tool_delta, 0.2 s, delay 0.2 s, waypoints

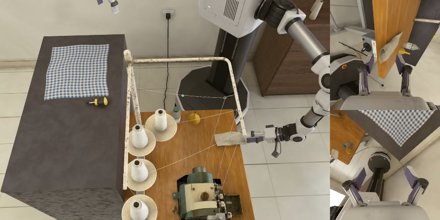R -237 727 936, 6 100 -6, -70 9 71, 96. L 396 1178 561, -86 50 12, -50 -87 -1, 58. Camera 1196, 0 85 52, 100 0 0

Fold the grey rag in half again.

R499500500499501500500 L499499509502500499500
